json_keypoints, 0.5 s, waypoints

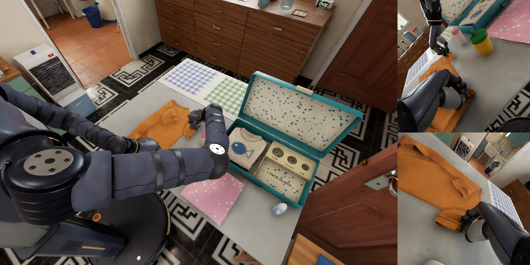R 574 -157 17, 0 0 -100, 21 98 0, 0, tips 16 48 120, 22 58 126, 4 55 124, -12 51 122, -28 52 109. L 325 -99 16, 0 -1 -100, -96 29 -1, 0, tips 19 -46 121, 23 -59 126, 3 -55 125, -12 -51 122, -28 -53 110. Base. Camera 125 -494 765, 47 33 -82, 57 -82 -1
{"right": {"points": [574.3, -157.2, 136.6, 572.4, -166.7, 16.6, 576.6, -147.2, 16.6], "thumb": [15.7, 48.0, 120.2], "index": [21.6, 58.3, 126.2], "middle": [4.1, 55.5, 124.5], "ring": [-12.5, 50.5, 122.0], "little": [-28.1, 52.0, 109.5]}, "left": {"points": [324.8, -98.5, 135.6, 315.7, -96.4, 15.6, 334.9, -102.2, 15.7], "thumb": [19.0, -46.1, 121.3], "index": [22.5, -59.3, 126.0], "middle": [3.1, -54.9, 124.6], "ring": [-12.5, -51.2, 121.8], "little": [-27.8, -53.2, 109.6]}, "base": [0.0, 0.0, 0.000]}

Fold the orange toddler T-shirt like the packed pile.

{"right": {"points": [575.5, -147.6, 150.3, 573.5, -163.6, 31.0, 577.6, -144.1, 30.0], "thumb": [20.3, 73.8, 104.3], "index": [19.4, 33.7, 115.0], "middle": [4.8, 45.7, 119.6], "ring": [-12.5, 51.1, 122.0], "little": [-28.0, 52.0, 109.4]}, "left": {"points": [326.7, -73.2, 138.6, 315.7, -95.2, 20.8, 334.8, -100.8, 21.7], "thumb": [20.9, -75.1, 104.2], "index": [19.4, -34.3, 115.1], "middle": [5.1, -44.9, 119.5], "ring": [-12.5, -49.7, 121.8], "little": [-27.7, -52.5, 109.6]}}
